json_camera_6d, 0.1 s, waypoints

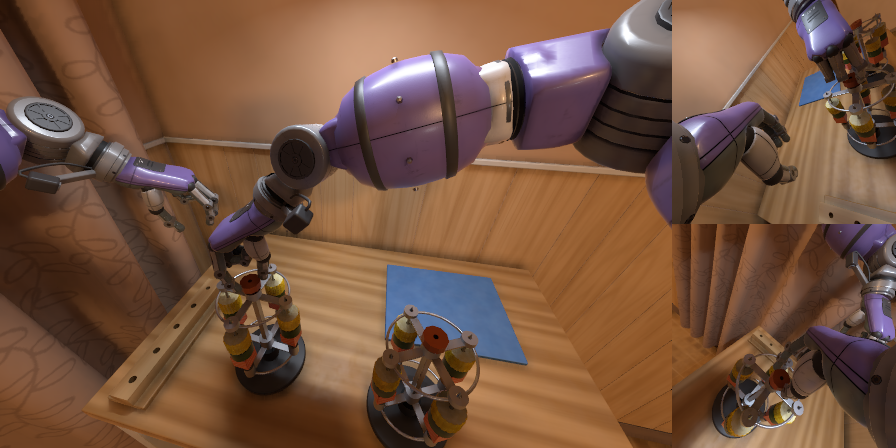R -137 87 385, 0 82 57, -100 -2 3, 7, tips 1 31 125, 28 62 126, 7 44 70, -10 41 63. L -276 -5 476, 10 74 67, -92 32 -22, 39, tips 15 -20 124, 24 -74 125, 7 -74 125, -10 -40 66. Base. Camera 529, 0 -82 -57
{"right": {"position": [-0.137, 0.087, 0.385], "rotation": [-0.036, 0.567, -0.823, -0.999, -0.022, 0.028], "gripper": 0.007, "thumb": [0.001, 0.031, 0.125], "index": [0.028, 0.062, 0.126], "middle": [0.007, 0.044, 0.070], "ring": [-0.010, 0.041, 0.063]}, "left": {"position": [-0.276, -0.005, 0.476], "rotation": [0.374, 0.593, -0.713, -0.922, 0.319, -0.219], "gripper": 0.039, "thumb": [0.015, -0.020, 0.124], "index": [0.024, -0.074, 0.125], "middle": [0.007, -0.074, 0.125], "ring": [-0.010, -0.040, 0.066]}, "base": [0.000, 0.000, 0.000]}

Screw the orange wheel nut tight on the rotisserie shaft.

{"right": {"position": [-0.136, 0.087, 0.385], "rotation": [-0.037, 0.568, -0.823, -0.999, -0.022, 0.030], "gripper": 0.000, "thumb": [0.007, 0.037, 0.124], "index": [0.026, 0.055, 0.124], "middle": [0.007, 0.044, 0.069], "ring": [-0.010, 0.041, 0.062]}, "left": {"position": [-0.276, -0.004, 0.476], "rotation": [0.374, 0.593, -0.713, -0.922, 0.319, -0.219], "gripper": 0.038, "thumb": [0.015, -0.020, 0.124], "index": [0.024, -0.073, 0.125], "middle": [0.007, -0.073, 0.125], "ring": [-0.010, -0.040, 0.065]}, "base": [0.000, 0.000, 0.001]}
